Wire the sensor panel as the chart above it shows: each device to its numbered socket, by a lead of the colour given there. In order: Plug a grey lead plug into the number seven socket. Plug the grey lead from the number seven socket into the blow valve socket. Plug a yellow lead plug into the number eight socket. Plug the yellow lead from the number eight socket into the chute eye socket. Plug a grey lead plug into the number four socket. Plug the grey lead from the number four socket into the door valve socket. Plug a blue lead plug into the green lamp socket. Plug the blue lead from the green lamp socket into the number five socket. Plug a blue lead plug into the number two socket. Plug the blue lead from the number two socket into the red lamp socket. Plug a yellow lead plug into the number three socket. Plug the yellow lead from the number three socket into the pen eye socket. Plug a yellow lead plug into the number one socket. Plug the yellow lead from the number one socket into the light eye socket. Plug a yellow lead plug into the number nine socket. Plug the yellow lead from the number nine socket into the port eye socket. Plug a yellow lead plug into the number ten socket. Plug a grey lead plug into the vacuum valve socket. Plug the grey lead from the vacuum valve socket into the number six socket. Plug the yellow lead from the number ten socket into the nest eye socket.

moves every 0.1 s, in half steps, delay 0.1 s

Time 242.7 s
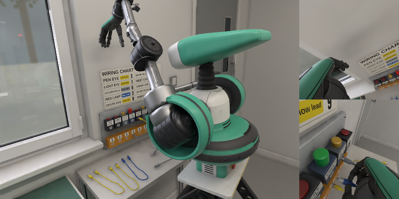C515 R513620568463591519571514569002t518534607i518557609m507545562r490543556l478542551e595554533 L454496495497600502579503439096t515512623i521394624m504394625r487393622l472396602e496506421

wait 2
R500498500
R500498502498502500500
R500498504
R498498504500502498500
R498498504500502498500
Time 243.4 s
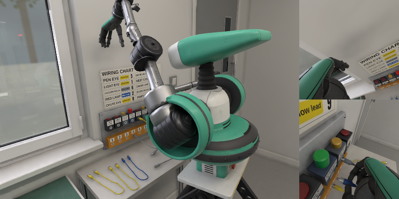C515 R513620569463591518571515568002t518534607i518557609m507545562r490543556l478542551e595554533 L454496495497600502579503439096t515512623i521394624m504394625r487393622l472396602e496506421

R498498504498502498500
R498498504498502498500
R496500504498502500500
R496500504500502500500
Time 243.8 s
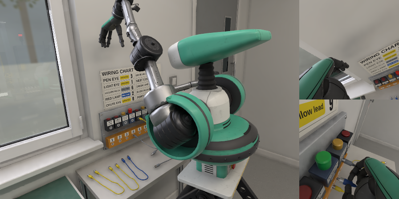C515 R513619570465592518573514567002t518534607i518557609m507545562r490543556l478542551e593554533 L454496495497600502579503439096t515512623i521394624m504394625r487393622l472396602e496506421

R498498504500502500500
R498496504
R496498504
R496498504
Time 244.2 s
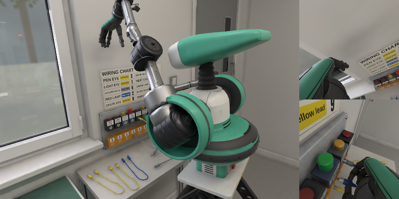C515 R512619571465592518573515566002t518534607i518557609m507545562r490543556l478542551e592554533 L454496495497600502579503439096t515512623i521394624m504394625r487393622l472396602e496506421

R496500504
R496500504
R498500504
R498498504
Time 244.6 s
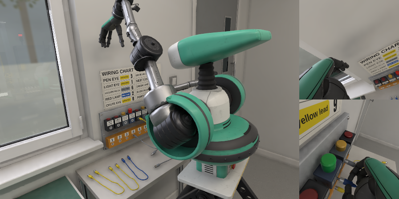C515 R511619572465592518573515566002t518534607i518557609m507545562r490543556l478542551e591553533 L454496495497600502579503439096t515512623i521394624m504394625r487393622l472396602e496506421

hold
R496500502t501509496i502491495
R500500500t501510495i502490494
hold
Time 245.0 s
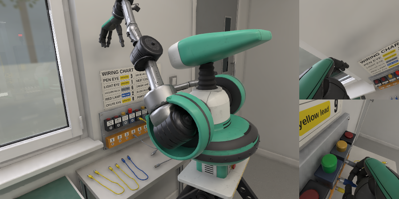C515 R511619572465592518573515566002t517534607i518557609m507545562r490543556l478542551e590553533 L455496495497600502579503439096t515512623i521394624m504394625r487393622l472396602e496506421

hold
hold
hold
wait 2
R498500502t502511495i503489493
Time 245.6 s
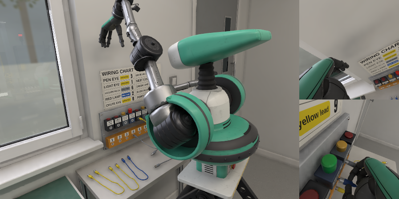C515 R511619572465592518573515566002t517534607i518557609m507545562r490543556l478542551e591553533 L454496495497600502579503439096t515512623i521394624m504394625r487393622l472396602e496506421

hold
R496498504t502513494i501487492
R494496502500500500500t502515492i496484489
R494498500t504517490i497483487
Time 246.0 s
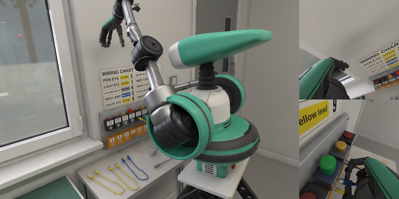C515 R511620573465592518574515566002t517534607i526557609m507545562r490543556l478542551e590554533 L455496496497600502579503439096t515512623i521394624m504394625r487393622l472396602e496506421

Rt504513493i501487491
R500500504t505514493
R500500506t504516492i503485490
R496498506t505518490i503482487
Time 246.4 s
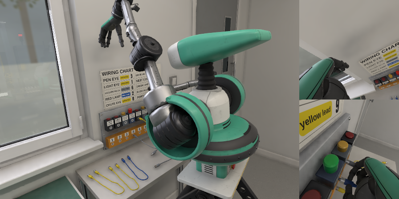C515 R510619572466592518574514566002t516534606i520557609m507545562r490543556l478542551e590553533 L454496495497600502579503439096t515512623i521394624m504394625r487393622l472396602e496506421

Rt505520488i503481486
R496498506t506522486i504479484
R496500508t506523485i505479483
R496500508
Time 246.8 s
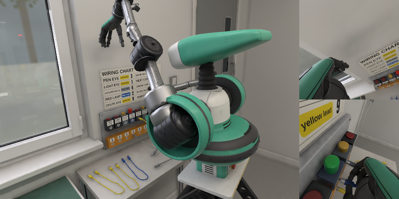C515 R510619573466592518574514566002t516534606i518557609m507545562r490543556l478542551e589553533 L454496495497600502579503439096t515512623i521394624m504394625r487393622l472396602e496506421

R496498508
R493498510
hold
R491500510
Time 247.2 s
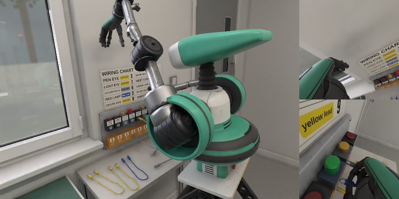C515 R510619573466592518574514566002t516535606i519557609m507545562r490543556l478542551e589553533 L455495495497600502579503439096t515512623i521394624m504394625r487393622l472396602e496506421

R491500512
hold
R493500510
R493500510
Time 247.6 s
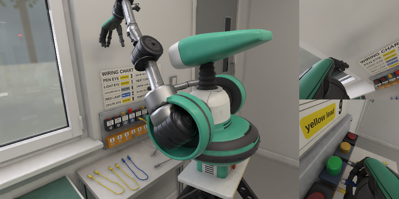C515 R509619574466592518574515566001t515535606i519557609m507545562r490543556l478542551e588553534 L455495495497600502579503439096t515512623i521394624m504394625r487393622l472396602e496506421

R493500510
hold
hold
hold
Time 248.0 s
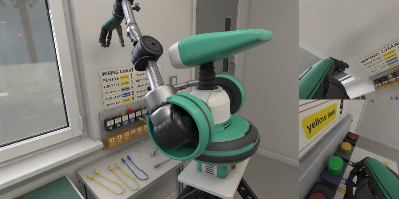C515 R509619574466592518574514566001t515535606i519557608m507545562r490543556l478542551e588553534 L455495495497600502579503439096t515512623i521394624m504394625r487393622l472396602e496506421

hold
R496500508
R498500506
R498500504t508523485i505479484
R500500504
hold
R502498502
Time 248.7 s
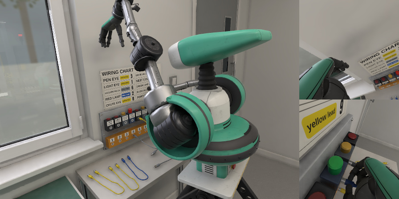C515 R509619574465592518573515566001t516535606i519556608m507545562r490543556l478542551e588553534 L454496495497600502579503439096t515512623i521394624m504394625r487393622l472396602e496506421

hold
R502500502
R504500500
R504500498
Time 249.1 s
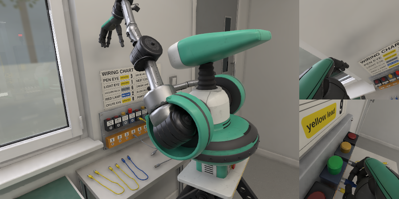C515 R509619574465592518573515566001t517535607i518556608m507545562r490543556l478542551e588553534 L454496495497600502579503439096t515512623i521394624m504394625r487393622l472396602e496506421

hold
R506498498
hold
hold
hold
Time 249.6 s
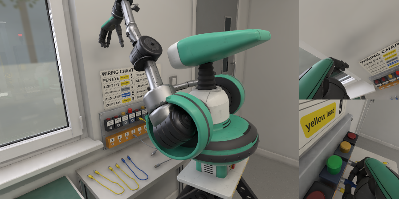C515 R509619573465592518573515566001t518534607i519556608m507545562r490543556l478542551e589554534 L454496495497600502579503439096t515512623i521394624m504394625r487393622l472396602e496506421

R502498498500500500500
hold
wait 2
Rt503515492i503487492
Rt500503499i500497499
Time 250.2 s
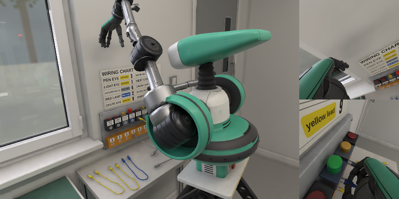C515 R509619573465592518573514567001t519534607i519556608m507545562r490543556l478542551e589553534 L454496495497600502579503439096t515512623i521394624m504394625r487393622l472396602e496506421

Rt500499500i500501500
Rt500498500
Rt501498500i500502500
R500500500t500497499i500502499
